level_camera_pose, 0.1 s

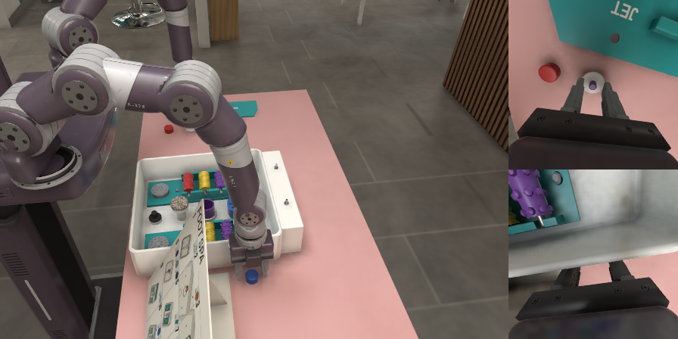R -6 827 579, 1 100 0, 99 0 15, 50. L -221 826 1199, 0 100 0, 98 0 21, 34. Base. Camera 1637, 0 66 75, 100 0 0
R499707395501600500599500515050 L445707550500600500598500521034 B500500500

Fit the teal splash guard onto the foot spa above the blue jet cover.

hold
